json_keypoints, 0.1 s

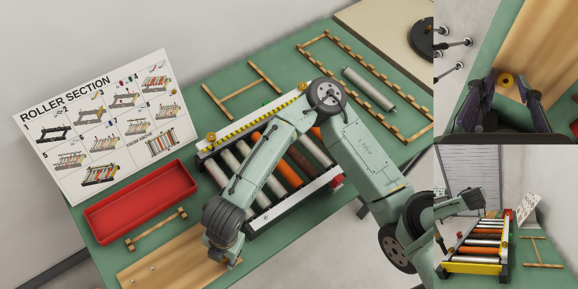R 463 337 889, 0 0 -100, 87 48 0, 38. Base. Camera 236 486 1815, 46 -29 -84, -55 -84 -2
{"arm": {"points": [462.9, 336.5, 1008.7, 437.7, 322.7, 888.7, 488.2, 350.7, 888.7]}, "base": [0.0, 0.0, 0.000]}

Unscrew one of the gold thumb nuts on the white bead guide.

{"arm": {"points": [464.8, 335.9, 1041.7, 438.3, 324.8, 921.7, 491.5, 347.4, 921.8]}, "base": [0.0, -0.1, 0.000]}
